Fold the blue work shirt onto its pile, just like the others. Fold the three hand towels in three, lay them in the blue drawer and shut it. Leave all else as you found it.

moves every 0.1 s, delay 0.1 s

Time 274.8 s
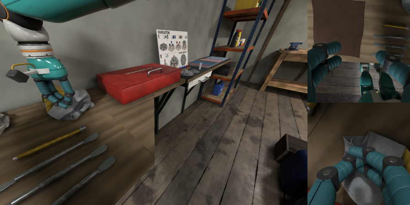C532 R425545323498600500400498500000t500508639i512494642m488496643e498473312 L409468250485598514570500572050t500534645i512467647m488467647e402425170 E454532

R499479505t500480507i500517505m500516505
R499481507t500479508
R499485509t500481508i500518505m500517505
R498487510t500483508i500516506m500516506
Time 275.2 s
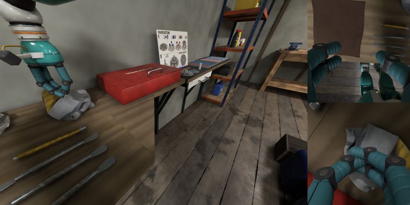C532 R425536326500600500400500499000t500506637i512496641m488496641e498469311 L409468250485598514570500572050t500534645i512467647m488467647e402425170 E454532

R498491509t500479509i500517506m500517506
R499496508t500474508i500523506m500525506
R500499505t500467509i500530506m500533506
Rt500460508i500536506m500539506
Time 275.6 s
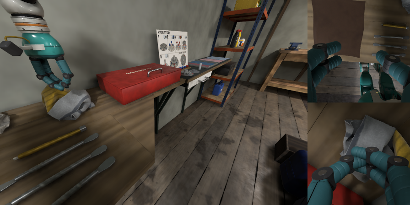C532 R424533330500600500400500500000t500503638i512499641m488499641e496467309 L409468250485598514570500572050t500534645i512467647m488467647e402425170 E454532

Rt500458507i500539506m500541505
Rt500471500i500531500m500528500
Rt500482499i500520499
Rt500487499i500509499m500506499
